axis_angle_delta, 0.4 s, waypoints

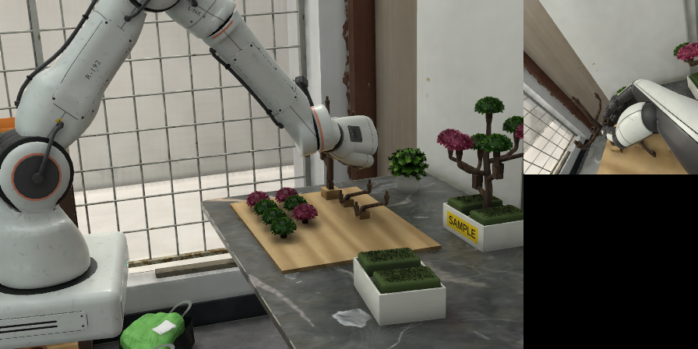R 651 427 148, -11 89 -44, 99 13 0, 11, tips 21 49 176, 34 81 178, 8 82 178, -14 57 87, -30 57 78. Base. Camera 289 -1169 544, 11 96 -27, 99 -13 -6

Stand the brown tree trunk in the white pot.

position: -0.1 -0.4 2.6; rotation: 0.98 0.18 0.04 1.6; gripper: 0.0; thumb: 0.1 1.4 -0.4; index: -0.1 -0.7 -0.2; middle: 0.0 -0.7 -0.3; ring: 0.0 0.1 -0.5; little: 0.0 0.2 -0.4
base: 0.0 0.0 0.0
